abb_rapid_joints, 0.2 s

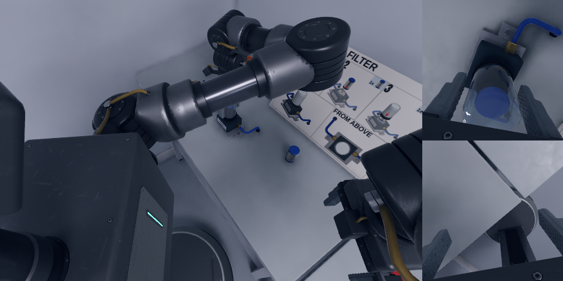R joints 129 -6 -104 90 -72 39 -173, 455 42 1109, 0 0 -100, 0 -100 0, 110. L joints 103 5 94 133 77 7 82, 299 506 939, 0 -1 -100, 77 64 0, 65. Torso joints 702. Base. Camera 248 -18 1524, -3 56 -83, 100 -4 -6
T_ROB_R: MoveAbsJ [128.9,-5.9,-103.8,89.8,-71.6,38.7,-172.6], vmax, fine, tool0;
T_ROB_R: g_MoveTo 110.0;
T_ROB_L: MoveAbsJ [103.5,4.5,94.1,132.7,77.4,6.7,82.4], vmax, fine, tool0;
T_ROB_L: g_MoveTo 65.1;
Set_torso [702.4];
Set_base [0.0,0.0,0.0];

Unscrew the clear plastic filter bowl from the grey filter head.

T_ROB_L: MoveAbsJ [103.3,4.4,94.0,132.7,77.5,6.7,66.5], vmax, fine, tool0;
